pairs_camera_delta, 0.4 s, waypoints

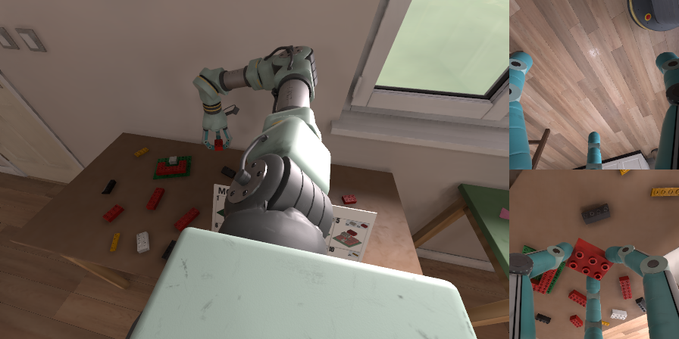R -140 -99 810, 0 68 74, 12 73 -67, 40, tips 0 -36 147, 21 11 147, -21 11 147. L -156 704 -221, 0 68 73, 21 -72 66, 142, tips 0 82 147, 71 -41 147, -71 -41 147. Base. Head -78 47. Camera 1472, 0 -68 -73

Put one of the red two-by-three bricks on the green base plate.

R: position x=-2 y=+0 z=+1 grip=-15 thumb thumb_x=+0 thumb_y=+3 thumb_z=+0 index index_x=-12 index_y=-3 index_z=-4 middle middle_x=+14 middle_y=-4 middle_z=-6 | L: position x=-2 y=+0 z=+0 | base forward=+62 left=-1 turn_left=+0.0
